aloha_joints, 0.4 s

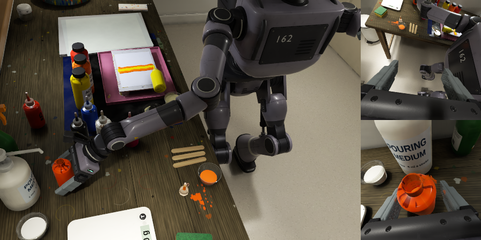R joints 78 21 99 58 92 28 7, 403 -814 36, 9 -78 -61, -99 -12 0, 80. L joints 93 37 -46 101 -55 91 -11, 356 86 367, -12 -73 -68, -99 5 12, 94. Torso joints 255. Camera 929 -669 826, -64 23 -74, 25 96 9
[1.626, 0.652, -0.797, 1.757, -0.956, 1.586, -0.185, 1.00, 1.361, 0.364, 1.729, 1.006, 1.599, 0.489, 0.122, 0.85, 0.255]

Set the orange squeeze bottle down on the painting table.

[1.625, 0.653, -0.796, 1.758, -0.955, 1.586, -0.186, 1.00, 1.389, 0.329, 1.733, 1.067, 1.616, 0.489, 0.076, 0.85, 0.255]
